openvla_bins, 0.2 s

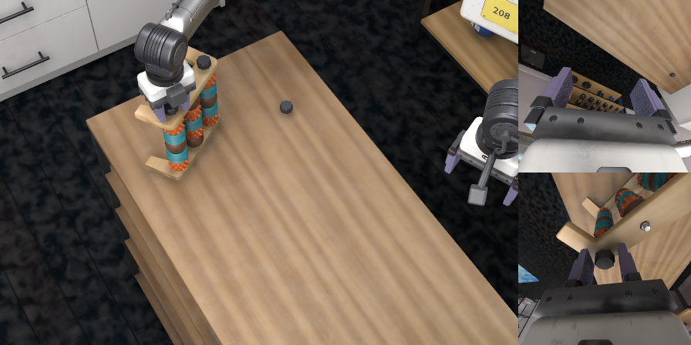R -172 -128 1611, 0 53 85, 84 -46 29, 40. L 359 7 1334, 0 53 85, -81 -49 31, 94. Camera 1516, 0 -53 -85

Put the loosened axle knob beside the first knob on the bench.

128 128 128 128 172 199 110 128 128 128 128 128 128 255
